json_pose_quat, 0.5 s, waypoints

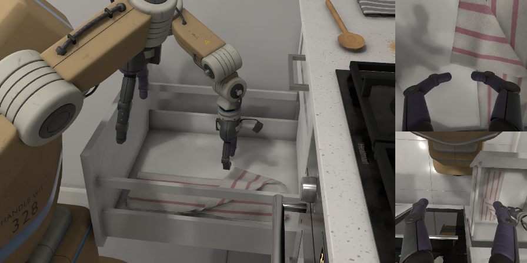R 327 44 834, -12 0 -99, 0 100 0, 126, tips 0 -74 146, 0 74 147. L 479 395 481, 5 1 -100, -11 -99 -2, 34, tips 0 26 130, 0 -25 131. Camera 543 -623 1245, -13 83 -55, 99 15 0
{"right": {"position": [0.327, 0.044, 0.834], "rotation": [0.059, 0.000, -0.998, 0.000], "gripper": 0.126, "thumb": [0.000, -0.074, 0.146], "index": [0.000, 0.074, 0.147]}, "left": {"position": [0.479, 0.395, 0.481], "rotation": [0.006, -0.998, 0.055, -0.023], "gripper": 0.034, "thumb": [0.000, 0.026, 0.130], "index": [0.000, -0.025, 0.131]}}

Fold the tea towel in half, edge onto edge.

{"left": {"position": [0.499, 0.411, 0.441], "rotation": [-0.008, -0.987, 0.155, -0.044], "thumb": [0.000, 0.025, 0.130], "index": [0.000, -0.025, 0.130]}}
